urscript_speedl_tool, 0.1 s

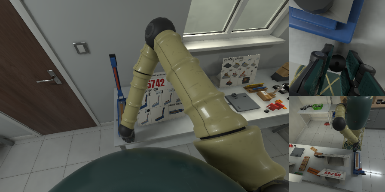R -105 814 297, -2 99 13, 98 0 18, 23. Base. Head -8 49. Camera 847, 0 76 65, 100 0 0

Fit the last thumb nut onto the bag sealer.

speedl(in_tool([-0.029, 0.053, -0.133, 0.00, 0.00, 0.00]), a=5)
rq_move(213)
set_base([0.000, 0.000, 0.00])
set_head([0.00, 0.00])
